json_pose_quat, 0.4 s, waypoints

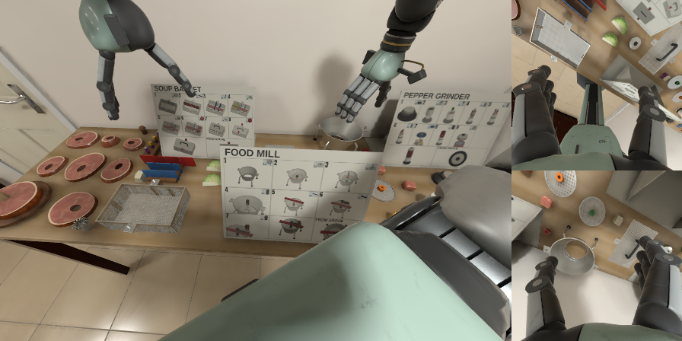R 398 -532 297, -1 0 -100, 1 100 0, 123, tips 0 -72 145, 23 69 147, 0 69 147, -23 69 147. L 520 -1 395, 0 0 -100, 0 -100 0, 126, tips 0 76 145, 23 -74 147, 0 -74 147, -23 -74 147. Base. Camera 123 -37 567, 57 -29 -77, -45 -89 0
{"right": {"position": [0.398, -0.532, 0.297], "rotation": [0.003, -0.007, -1.000, -0.001], "gripper": 0.123, "thumb": [0.000, -0.072, 0.145], "index": [0.023, 0.069, 0.147], "middle": [0.000, 0.069, 0.147], "ring": [-0.023, 0.069, 0.147]}, "left": {"position": [0.520, -0.001, 0.395], "rotation": [0.001, -1.000, 0.000, 0.001], "gripper": 0.126, "thumb": [0.000, 0.076, 0.145], "index": [0.023, -0.074, 0.147], "middle": [0.000, -0.074, 0.147], "ring": [-0.023, -0.074, 0.147]}, "base": [0.000, 0.000, 0.000]}

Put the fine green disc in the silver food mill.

{"right": {"position": [0.357, -0.539, 0.220], "rotation": [0.000, -0.036, -0.999, -0.009], "gripper": 0.094, "thumb": [0.000, -0.058, 0.145], "index": [0.023, 0.052, 0.146], "middle": [0.000, 0.052, 0.146], "ring": [-0.023, 0.052, 0.146]}, "left": {"position": [0.519, -0.001, 0.395], "rotation": [0.002, -1.000, 0.000, 0.001]}}
